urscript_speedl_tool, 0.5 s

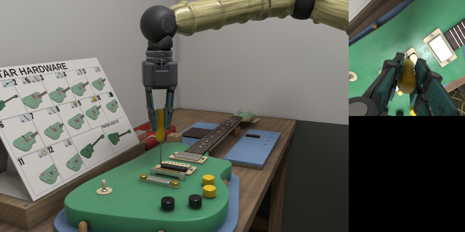R -36 213 809, 0 100 0, 98 0 18, 20. Base. Camera 379, 0 24 97, 100 0 0

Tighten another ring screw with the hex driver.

speedl(in_tool([-0.003, 0.003, 0.002, 0.00, 0.00, 1.94]), a=5)
rq_move(255)
set_base([0.000, 0.000, 0.000])
